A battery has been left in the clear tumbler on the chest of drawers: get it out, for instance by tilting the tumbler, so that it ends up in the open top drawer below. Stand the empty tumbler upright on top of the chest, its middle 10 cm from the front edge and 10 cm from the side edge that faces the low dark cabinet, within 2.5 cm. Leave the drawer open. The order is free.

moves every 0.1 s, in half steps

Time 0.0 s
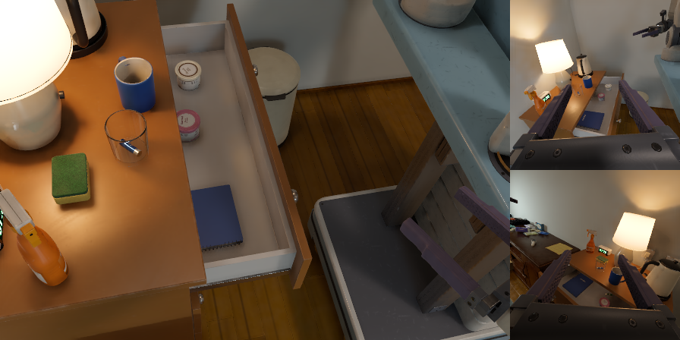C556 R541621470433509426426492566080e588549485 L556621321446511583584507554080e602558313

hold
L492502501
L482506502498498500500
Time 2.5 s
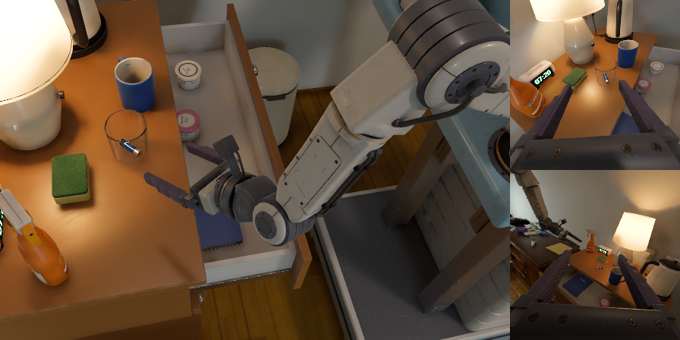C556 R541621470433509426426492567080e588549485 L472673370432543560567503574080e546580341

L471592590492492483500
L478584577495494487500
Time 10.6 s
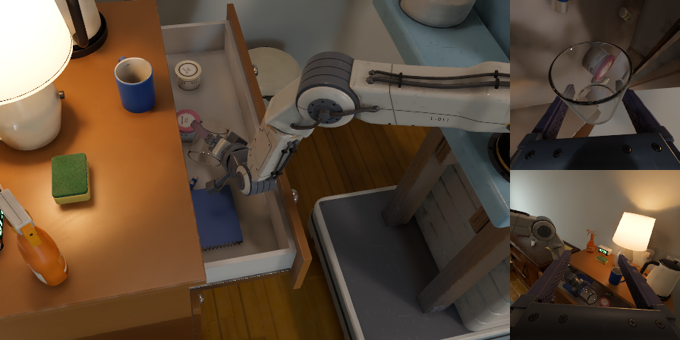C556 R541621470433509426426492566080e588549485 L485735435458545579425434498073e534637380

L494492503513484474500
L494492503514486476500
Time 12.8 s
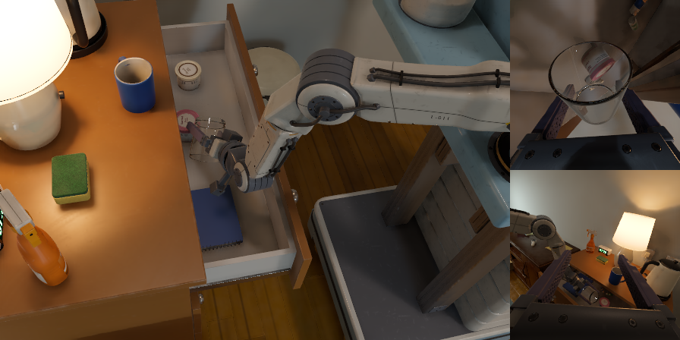C556 R541621470433509426426492566080e588549485 L483734435458545578416448485073e534635380

hold
L506490495498502504500
L511478487495504509500
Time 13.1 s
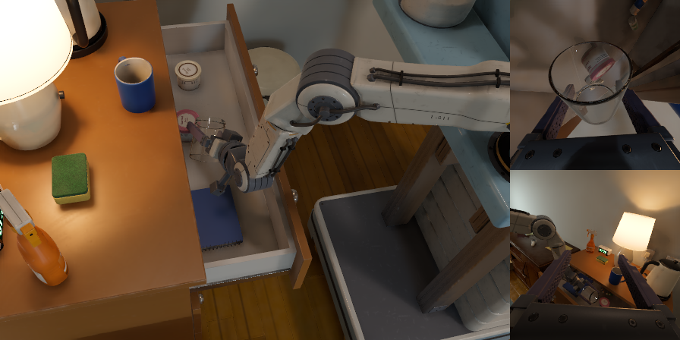C556 R541621470433509426426492566080e588549485 L483734435458545578416448485073e534635380

L519458474490510519500
L524444463485516528500
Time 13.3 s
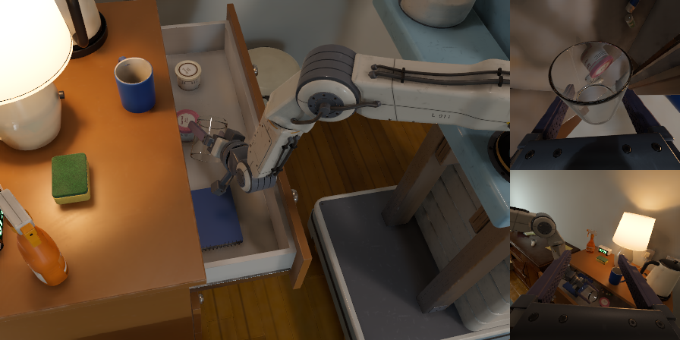C556 R541621470433509426426492566080e588549485 L485731434457545578418445487073e533632379

L525436455482520534500
L525434453480522536500
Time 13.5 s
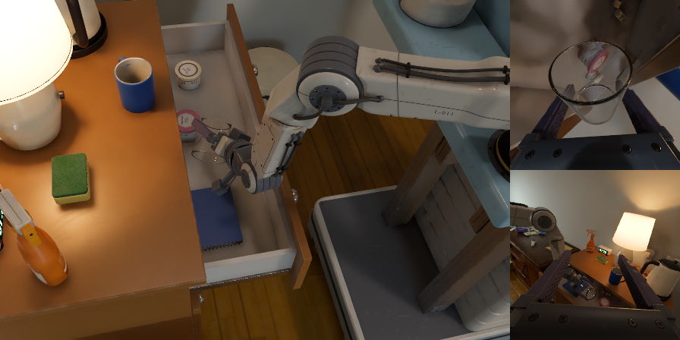C556 R541621470433509426426492566080e588549485 L487726430457546578423437495073e532626377

L523436449480522538500
L519438448480524538500
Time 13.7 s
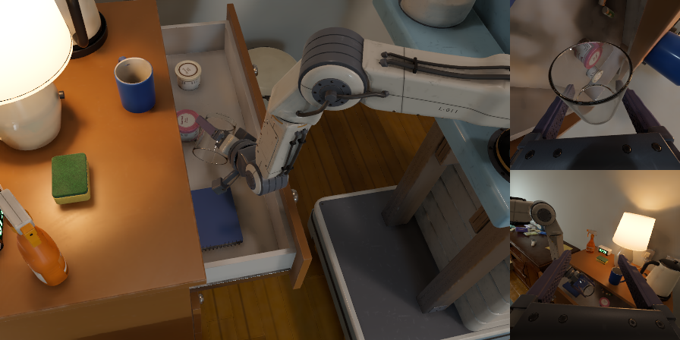C556 R541621470433509426426492566080e588549485 L489721426457546578430429503073e532620374

L514442446480524538500
L510446447478524539500
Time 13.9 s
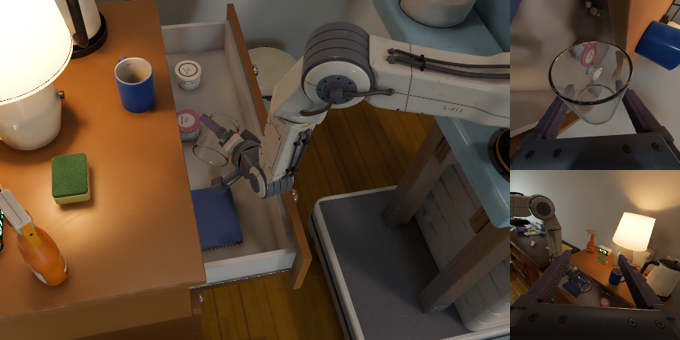C556 R541621470433509426426492566080e588549485 L490716422457545578439422512073e532615370

L508450447478524539500
L504452445478522539500
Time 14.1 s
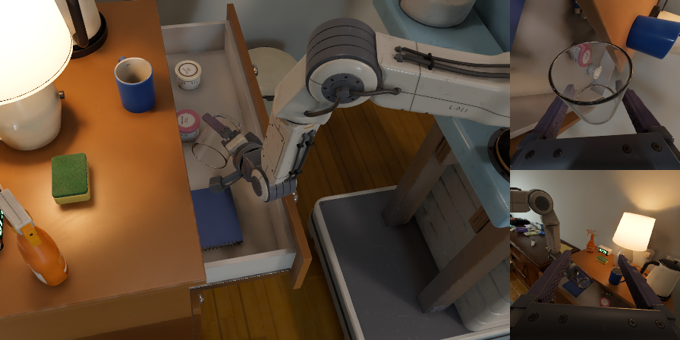C556 R541621470433509426426492566080e588549485 L491712418458546578449417521073e532611367

L500454444478522539500
L494456442478522539500
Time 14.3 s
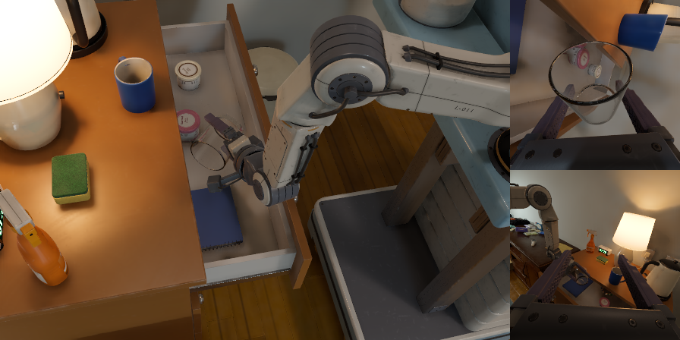C556 R541621470433509426426492566080e588549485 L491709414458546578457414527073e533607363

L490458441478522539500
L485462439476520539500
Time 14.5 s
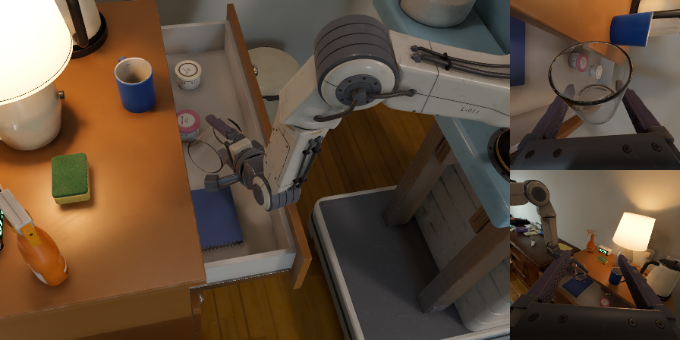C556 R541621470433509426426492566080e588549485 L490706410457546578468412535073e533604359

L479464438476518539500
L473466436474516539500
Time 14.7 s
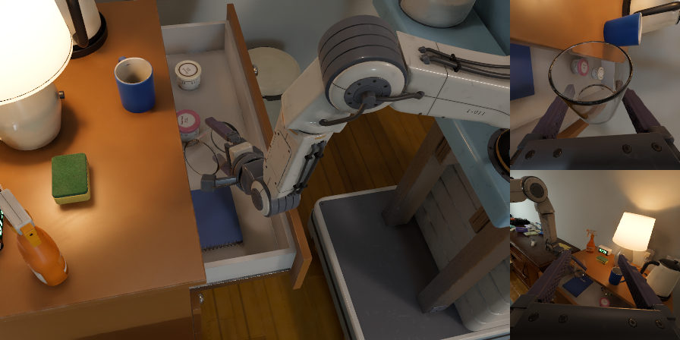C556 R541621470433509426426492566080e588549485 L489702403456547577483412544073e534601355

L469470433474512539500
L463472432472510541500
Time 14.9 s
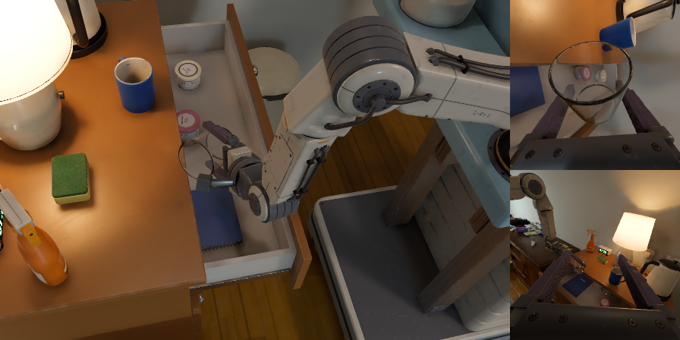C556 R541621470433509426426492566080e588549485 L486699398454547575495414551073e535599352

L458476430470506539500
L454478428468504540500
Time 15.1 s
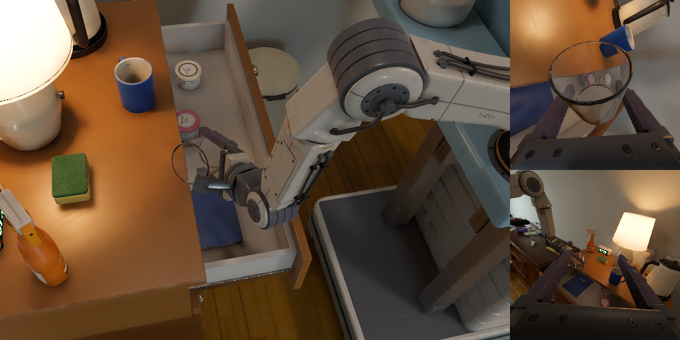C556 R541621470433509426426492566080e588549485 L483697392451548573506418557073e536597349

L450482427468500538500
L448488427466498536500
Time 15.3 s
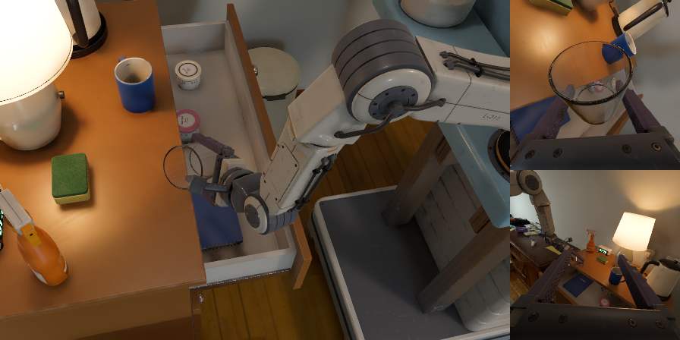C556 R541621470433509426426492566080e588549485 L479696387446548569515425565073e537596347

L444492428465498534500
L442494428463496534500
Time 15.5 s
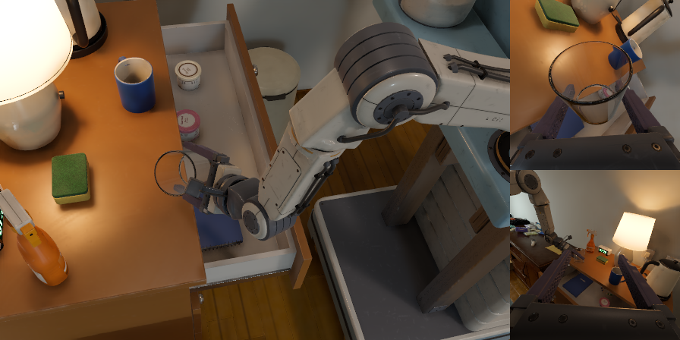C556 R541621470433509426426492566080e588549485 L476695382442549565520431570073e538595345

L442500428461496532500
L442506428461494530500
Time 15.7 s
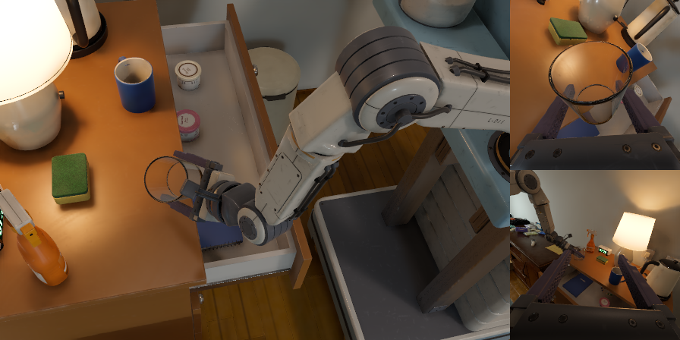C556 R541621470433509426426492566080e588549485 L470695375435550558527444578073e538595344

L444512430459496529500
L445518433459496527500
